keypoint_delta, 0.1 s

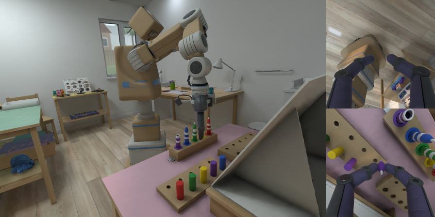R 120 243 541, 1 100 -1, 15 0 99, 8, tips 0 -12 146, 0 13 146. L 250 167 1377, 0 100 0, 91 0 -41, 23, tips 0 20 146, 0 -20 147. Base. Camera 364, -2 25 97, 100 6 0

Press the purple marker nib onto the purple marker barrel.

R459486526500500510497500494t500514493i500479490 L500500500504500498496500501t500501500i500499500 B500500500
